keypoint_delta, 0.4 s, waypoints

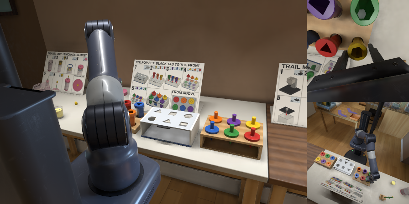R -249 499 1084, 0 100 0, -100 0 -2, 58. Base. Camera 596, -3 43 90, 100 6 0

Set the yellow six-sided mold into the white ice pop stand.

R500492500481500498518500499 B500500500
